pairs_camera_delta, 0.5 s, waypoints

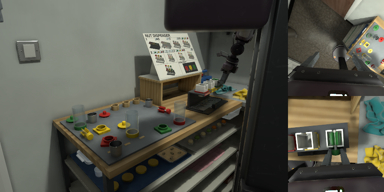R 477 -85 1182, -21 86 47, 67 -23 71, 27. L -366 -169 405, 1 96 29, 34 -28 90, 110. Base. Camera 411, -1 -96 -30

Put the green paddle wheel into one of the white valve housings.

R: position x=-1 y=+7 z=+2 grip=-11 | L: position x=+0 y=+0 z=+0 rotation rx=+0.0 ry=+0.0 rz=-0.1 | base forward=+0 left=+0 turn_left=+0.0
